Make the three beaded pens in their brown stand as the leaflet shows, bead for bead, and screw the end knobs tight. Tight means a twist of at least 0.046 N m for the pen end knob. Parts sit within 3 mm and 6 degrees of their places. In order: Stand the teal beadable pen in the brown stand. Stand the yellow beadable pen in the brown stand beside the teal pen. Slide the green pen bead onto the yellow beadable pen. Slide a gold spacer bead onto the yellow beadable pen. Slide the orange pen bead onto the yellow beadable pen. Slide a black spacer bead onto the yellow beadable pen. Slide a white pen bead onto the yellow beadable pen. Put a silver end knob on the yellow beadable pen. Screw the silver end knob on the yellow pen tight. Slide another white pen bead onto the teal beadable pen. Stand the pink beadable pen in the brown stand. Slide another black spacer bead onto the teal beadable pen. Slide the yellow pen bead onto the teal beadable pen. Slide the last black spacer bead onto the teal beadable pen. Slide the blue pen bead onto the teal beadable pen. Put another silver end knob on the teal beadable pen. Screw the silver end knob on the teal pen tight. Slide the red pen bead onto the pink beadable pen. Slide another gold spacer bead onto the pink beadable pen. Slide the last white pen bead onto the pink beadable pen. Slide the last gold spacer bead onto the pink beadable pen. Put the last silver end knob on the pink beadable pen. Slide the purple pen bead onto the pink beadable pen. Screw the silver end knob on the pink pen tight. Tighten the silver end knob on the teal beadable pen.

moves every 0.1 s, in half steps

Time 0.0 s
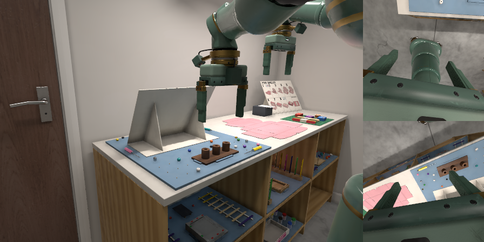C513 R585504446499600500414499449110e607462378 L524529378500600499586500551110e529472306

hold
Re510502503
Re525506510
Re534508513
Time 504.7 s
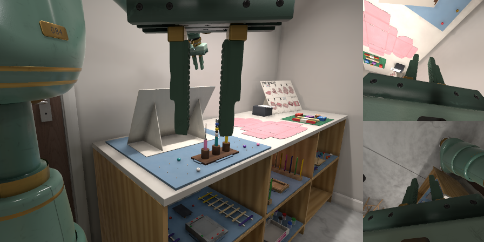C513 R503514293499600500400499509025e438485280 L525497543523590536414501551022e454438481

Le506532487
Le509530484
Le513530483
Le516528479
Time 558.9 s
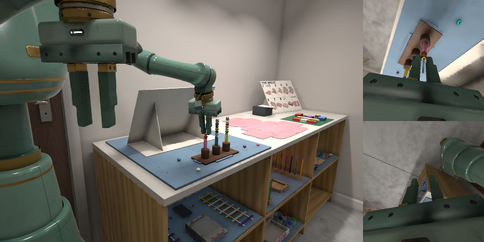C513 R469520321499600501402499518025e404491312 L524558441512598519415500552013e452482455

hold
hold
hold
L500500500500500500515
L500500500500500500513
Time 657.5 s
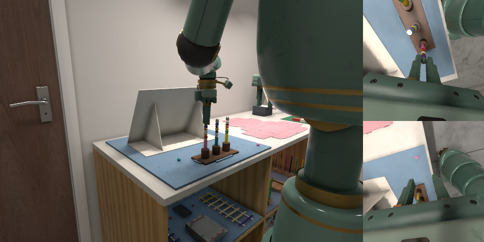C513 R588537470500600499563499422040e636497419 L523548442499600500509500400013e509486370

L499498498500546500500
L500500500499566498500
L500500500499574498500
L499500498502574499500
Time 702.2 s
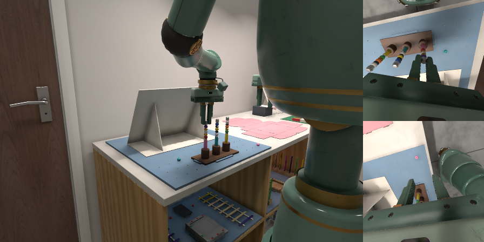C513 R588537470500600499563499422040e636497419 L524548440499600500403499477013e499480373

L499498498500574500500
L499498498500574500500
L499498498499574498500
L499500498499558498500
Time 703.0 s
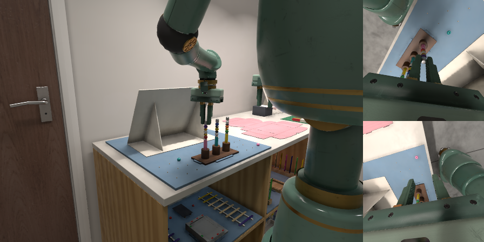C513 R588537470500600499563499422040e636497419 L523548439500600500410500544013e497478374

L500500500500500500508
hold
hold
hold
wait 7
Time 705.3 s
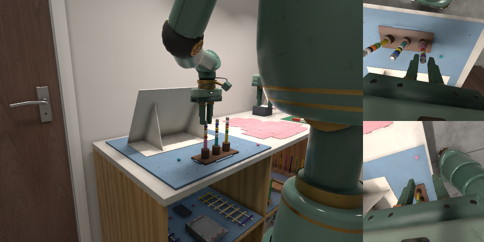C513 R588537470500600499563499422040e636497419 L523548441500600500417500444021e500481373

hold
hold
hold
L502500499
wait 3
L499498498500500500497
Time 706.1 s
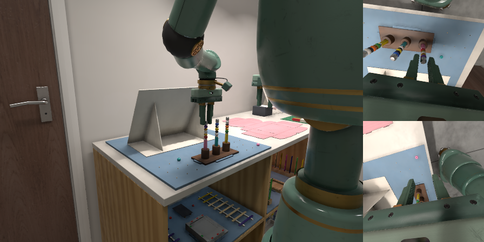C513 R588537470500600499563499422040e636497419 L524548441500600500417500445020e500481373

L500498500500500500497
L500500500500500500497
hold
L499498498500500500497
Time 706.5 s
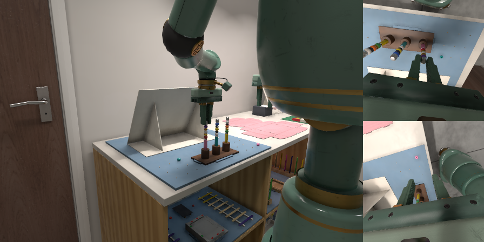C513 R588537470500600499563499422040e636497419 L523548441500600500417500445013e500481373

hold
L500500500500500500497
hold
L500498500500500500497
L499498498500500500497
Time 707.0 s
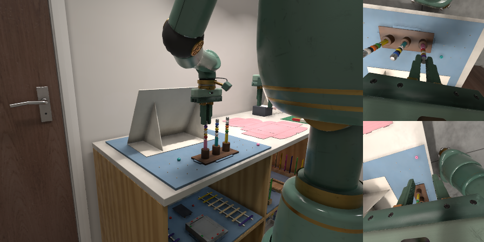C513 R588537470500600499563499422040e636497419 L523548441500600500417500444013e500481373

hold
L502500499500500500497
hold
hold
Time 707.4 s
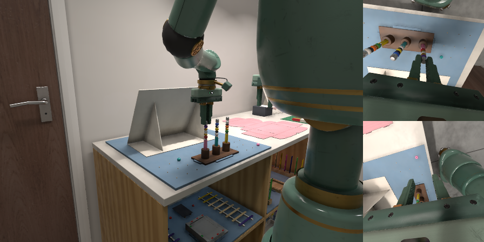C513 R588537470500600499563499422040e636497419 L524548441500600500417500444013e500481373

hold
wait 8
L499498498500514500500
L499498498500540500500
L500500500500556500500
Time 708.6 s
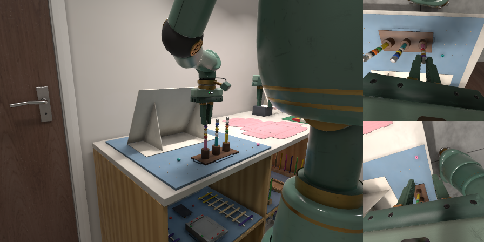C513 R588537470500600499563499422040e636497419 L524548441500600500413500451013e500480373

L500500500500560500500
L500498500500562500500
L499498498500562500500
L499498498500564500500
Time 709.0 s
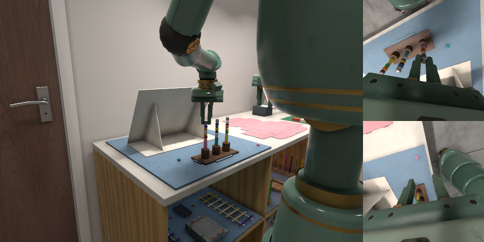C513 R588537470500600499563499422040e636497419 L524548440500600500400500495013e498479374

L500500500500562500500
L500500500500562500500
L499498498500548500500
L499498498500524500500
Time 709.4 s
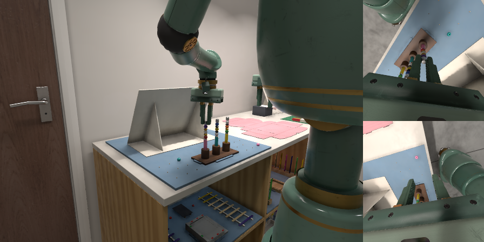C513 R588537470500600499563499422040e636497419 L523548439500600500409500542013e497478374

hold
hold
L500500500500500500508
hold
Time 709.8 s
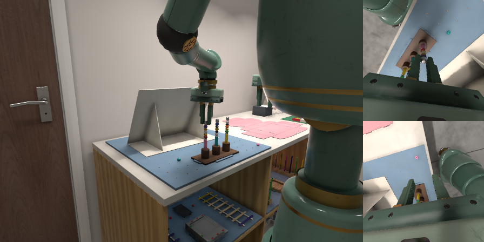C513 R588537470500600499563499422040e636497419 L523548439500600500411500545021e497478374

hold
hold
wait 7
L499498498500500500497
L499498498500500500497
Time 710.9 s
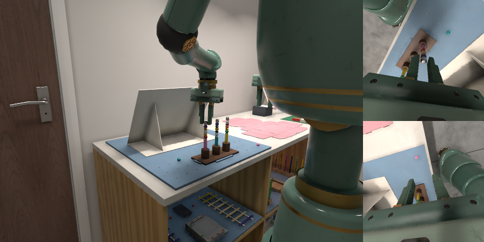C513 R588537470500600499563499422040e636497419 L523548439500600500411500545018e497478374

L500500500500500500497
L500500500500500500497
L500500500500500500497
L500500500500500500497
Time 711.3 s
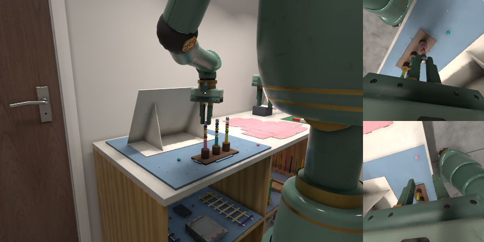C513 R588537470500600499563499422040e636497419 L523548439500600500411500545014e497478374

L502498499500500500497
hold
L499500498500500500497
L499500498500500500497
L500500500500500500497
L500500500500500500497
L500498500500500500497
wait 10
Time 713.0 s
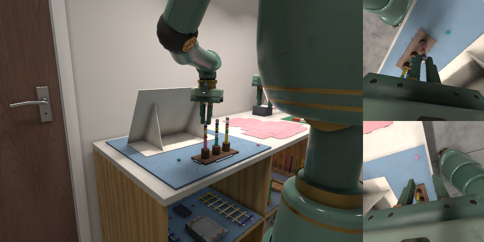C513 R588537470500600499563499422040e636497419 L523548440500600500411500545013e497478374

L500500500500500500509
hold
hold
hold
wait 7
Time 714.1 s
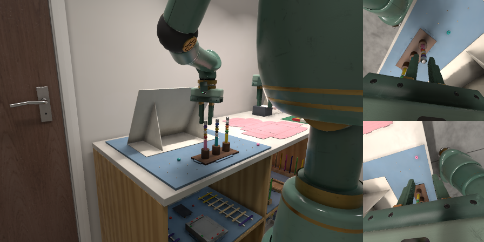C513 R588537470500600499563499422040e636497419 L523548440500600500411500545022e497478374

L499498498500486500500
L499498498500462500500
L502500499500444500500
L502500499500438500500
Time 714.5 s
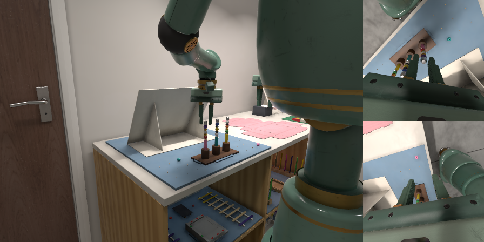C513 R588537470500600499563499422040e636497419 L524548440500600500401500516022e498478374

L500498500501436502500
L500498500501438502500
L500500500502440499500
L501500497502438499500
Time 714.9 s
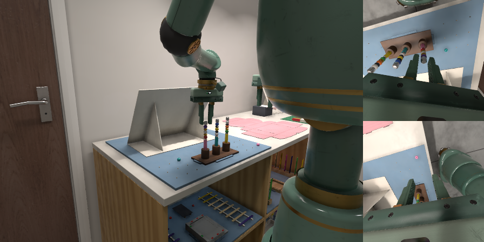C513 R588537470500600499563499422040e636497419 L523548441500600500405500470022e499480373

L501500497501438502500
L500498500501438502500
L500500500500438500500
L500500500500438500500
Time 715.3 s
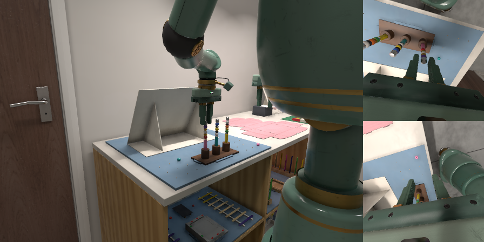C513 R588537470500600499563499422040e636497419 L523548441499600500424500435022e500481372

L500500500500438500500
L500498500500438500500
L500498500501440502500
L502500499501440502500
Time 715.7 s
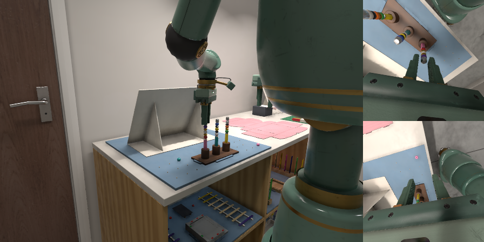C513 R588537470500600499563499422040e636497419 L523548442498600500467499406022e502482372

L502500499500438500500
L501500497500438500500
L500498500503438501500
L500500500503438501500
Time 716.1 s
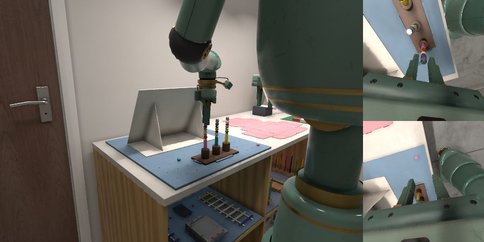C513 R588537470500600499563499422040e636497419 L522548442499600500508500400022e504484371

L500500500500440500500
L499500498500438500500
L499500498500438500500
L500498500500438500500
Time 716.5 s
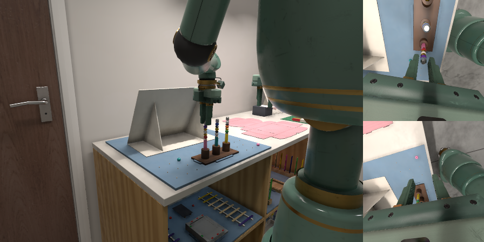C513 R588537470500600499563499422040e636497419 L521548441499600500556500417022e507486370

L502498499500438500500
L501500497501438502500
L499500498501438502500
L500498500500452500500
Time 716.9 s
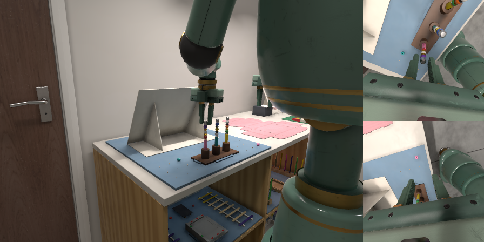C513 R588537470500600499563499422040e636497419 L521548441498600499587501451022e510487369

L500500500500478500500
L500500500
hold
hold
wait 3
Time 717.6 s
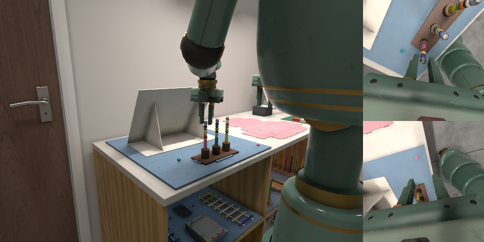C513 R588537470500600499563499422040e636497419 L521548441498600499589501455022e511487369

L500500500500500500497
L499500498500500500497
L499500498500500500497
L500500500500500500497
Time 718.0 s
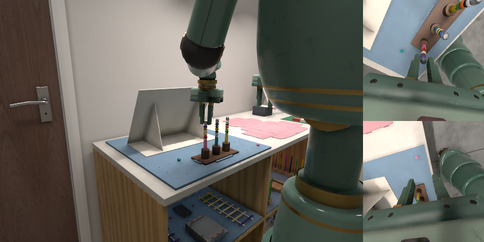C513 R588537470500600499563499422040e636497419 L521548441498600499589501455016e511487369

L500498500500500500497
L500498500500500500497
L499500498500500500497
L500500500500500500497
hold
L502500499500500500497
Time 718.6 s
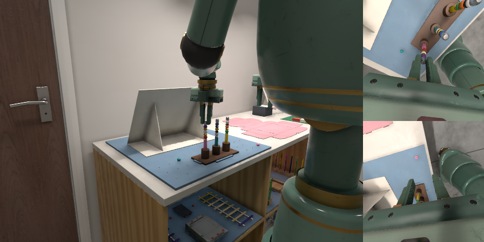C513 R588537470500600499563499422040e636497419 L521548441498600499589501455013e511487369

L501500497500500500497
L499500498500500500497
L500500500500500500497
L500500500
L500500500500500500497
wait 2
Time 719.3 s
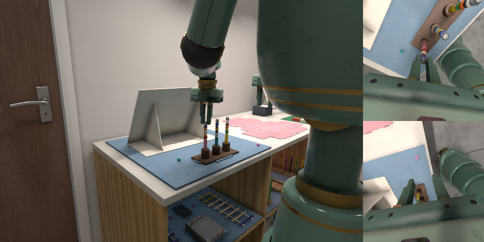C513 R588537470500600499563499422040e636497419 L521548441499600499589501455013e511487369

hold
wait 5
L499500498500506500500
L499500498500520500500
L500500500500528500500
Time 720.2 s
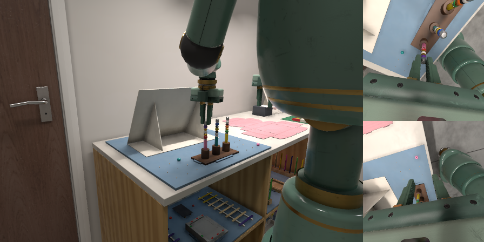C513 R588537470500600499563499422040e636497419 L521548441498600499585501447013e510487369

L500500500500530500500
L500500500500530500500
L500500500500532500500
L499500498500532500500
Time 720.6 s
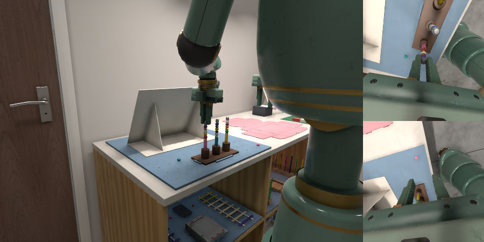C513 R588537470500600499563499422040e636497419 L521548441498600499572501431013e509486370

L499500498500530500500
L500500500500530500500
L500500500499530498500
L499500498499532498500
